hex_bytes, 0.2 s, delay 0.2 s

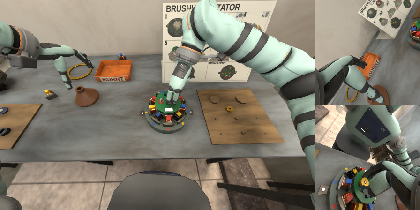R 57 283 211, 0 100 0, -58 0 -81, 18, tips 11 23 104, 20 54 105, 5 55 105. L -247 227 261, 0 100 0, -31 0 -95, 81, tips 13 10 103, 18 -89 104, 3 -90 105. Base. Head 3 41. Camera 1230, -1 84 54, 100 2 0

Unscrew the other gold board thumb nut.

8048038017FD802853C5A7F478C81A80D84280D80084280E800800800800800800000800800800800800800800800800800800800800800
